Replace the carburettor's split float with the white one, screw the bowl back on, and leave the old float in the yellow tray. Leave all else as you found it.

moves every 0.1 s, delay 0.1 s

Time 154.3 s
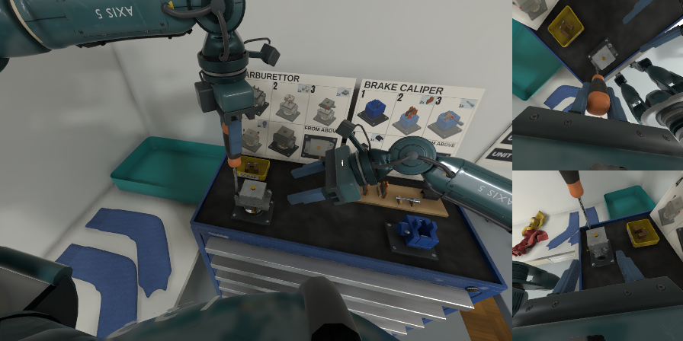C543 R521589327419556519523500597066e617561262 L490562330501600501519500402029e416514314 E515544

L500503500499562500500e500509503
L501503500499562500500
L501503500499561501500
L501503501499561500500
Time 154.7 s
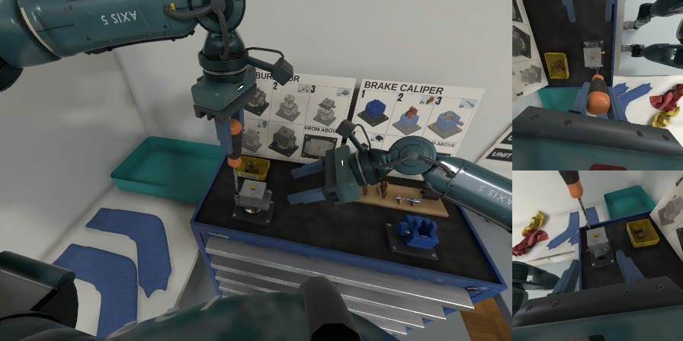C543 R521588327419556519523500597066e617561262 L491562330501600499435500424029e417518316 E515544

L500503501499561500500e501507502
L501503500499561500500
L501503500500561500500
L501503500499561501500
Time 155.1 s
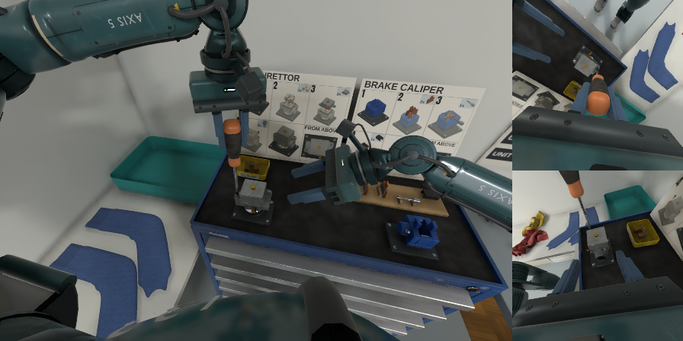C543 R521588327419556519523500597066e617561262 L491562330500600499400500502029e418520317 E515544

L501503500499561500500e503507503
L501503500499557500500
L501503500500536500500
L501503500500514499500
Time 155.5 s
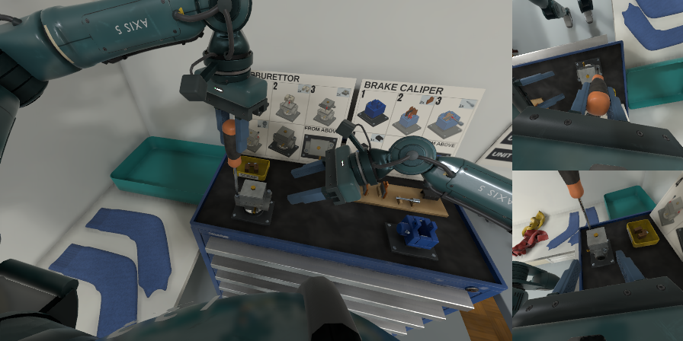C543 R521589327419556519523500597066e617561262 L491562330498600499427499569029e420523318 E515544

hold
L500503501500501499500
L500502500
L500499500
L500495500500497499500
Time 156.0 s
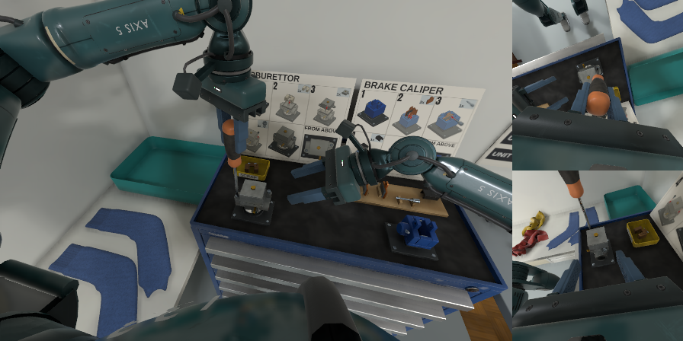C543 R521589327419556519523500597066e617561262 L491562330498600499429500571029e419523318 E515544

L500494500500476499500
L500497500500453499500e497492497
L499499501500442499500
L499500501500440499500
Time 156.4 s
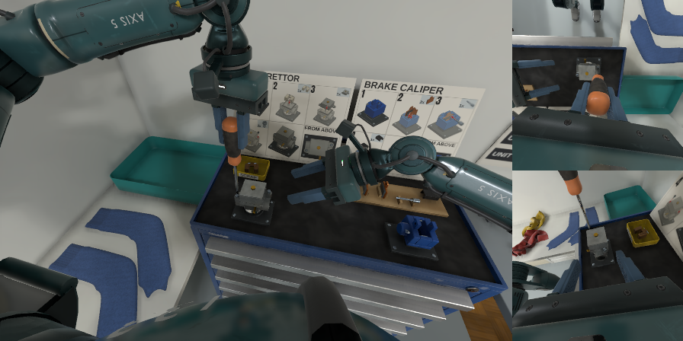C543 R521588327419556519523500597066e617561262 L491561330500600498402500521029e418520317 E515544

L500500500500441499500
L500500499500441499500e497491496
L500500499501440500500
L499499500501440500500
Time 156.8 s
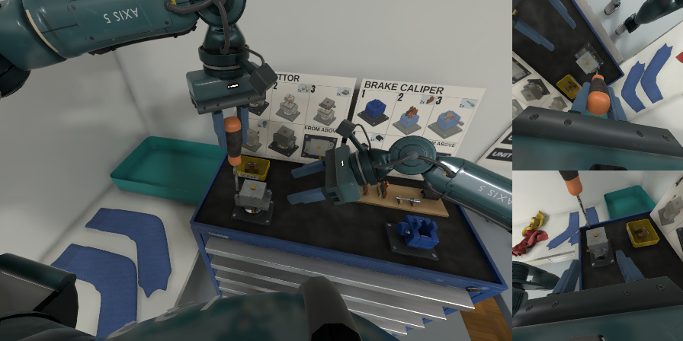C543 R521588327419556519523500597066e617561262 L491560330501600499422500437029e417517315 E515544

L499500500500440499500
L499500500500440499500e497491496
L500500500500440499500
L500499499501440499500
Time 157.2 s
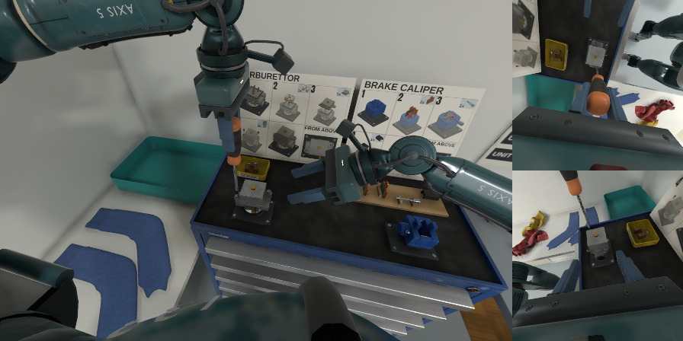C543 R521589327419556519523500597066e617561262 L490561330502600500500500400029e416514314 E515544

L500500499501440499500e500490496
L500500500500440499500
L500500500500440499500
L500500500500440500500e502487495
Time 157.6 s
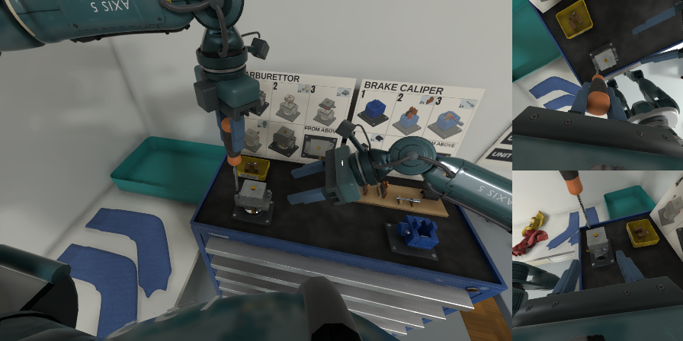C543 R521589327419556519523500597066e617561262 L490561330502600501578499437029e416510312 E515544

L500499499500440500500
L501499499500440500500
L500500500501441499500
L500500501501440499500
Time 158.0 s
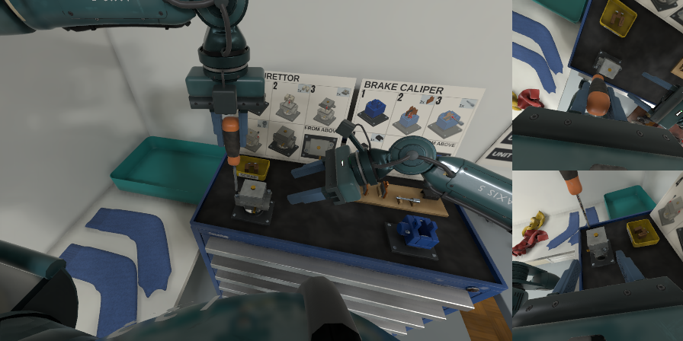C543 R521588326419556519523500597066e617561262 L491561330500600502598500520029e417505311 E515544

L500501500500440499500e504488495
L500503500500444500500
L500505500500465500500
L500506500500491500500
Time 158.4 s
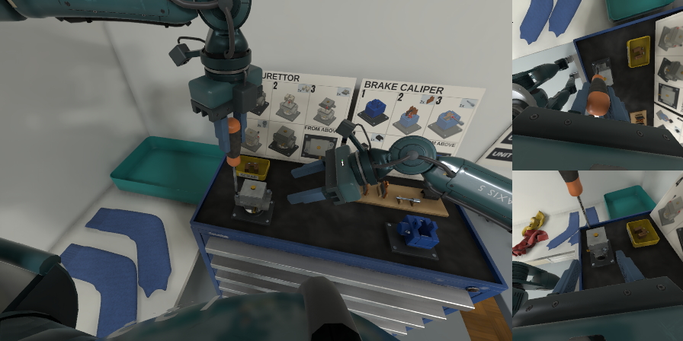C543 R521588327419556519523500597066e617561262 L491561330499600501558500581029e419501309 E515544

L500505500500523500500
L500505500499548501500
L499504500499558501500
L499504500499560500500e495512504
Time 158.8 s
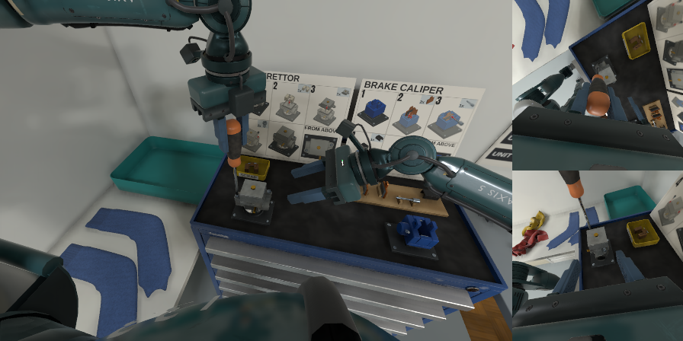C543 R521588327419556519523500597066e617561262 L491562330499600502592500539029e418505311 E515544

L499504500499561500500e496510503
L500504500499562501500
L500504500499562501500
L500504500499561500500
